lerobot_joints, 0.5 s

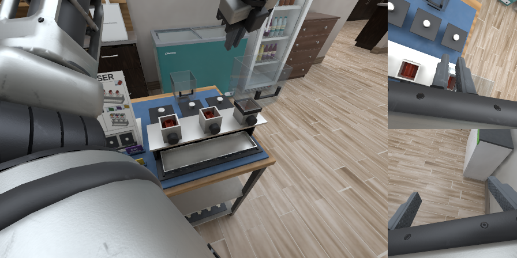R joints 124 76 -82 131 -114 101 -136, 414 -356 462, 77 -36 -53, -18 -92 36, 110. L joints 135 44 -116 101 89 -98 -59, 481 296 388, 33 42 -84, 92 -33 20, 13. Torso joints 487. Base. Head 45 46. Camera 97 57 511, 49 49 -72, 71 -71 0
{"right_j1.pos": 124.2, "right_j2.pos": 75.7, "right_j3.pos": -81.7, "right_j4.pos": 130.9, "right_j5.pos": -113.9, "right_j6.pos": 101.5, "right_j7.pos": -136.3, "right_grip.pos": 100, "left_j1.pos": 134.7, "left_j2.pos": 44.5, "left_j3.pos": -115.6, "left_j4.pos": 101.3, "left_j5.pos": 89.2, "left_j6.pos": -98.4, "left_j7.pos": -59.0, "left_grip.pos": 12, "t1.pos": 487.0, "forward.pos": 0.0, "left.pos": 0.0, "turn_left.pos": 0.0, "pan.pos": 45.0, "tilt.pos": 46.0}

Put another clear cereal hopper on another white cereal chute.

{"right_j1.pos": 124.2, "right_j2.pos": 75.6, "right_j3.pos": -81.7, "right_j4.pos": 130.8, "right_j5.pos": -113.9, "right_j6.pos": 101.5, "right_j7.pos": -136.3, "right_grip.pos": 100, "left_j1.pos": 130.9, "left_j2.pos": 62.9, "left_j3.pos": -117.1, "left_j4.pos": 95.3, "left_j5.pos": 89.3, "left_j6.pos": -85.4, "left_j7.pos": -43.7, "left_grip.pos": 12, "t1.pos": 486.8, "forward.pos": 0.0, "left.pos": 0.1, "turn_left.pos": 0.0, "pan.pos": 45.0, "tilt.pos": 46.0}
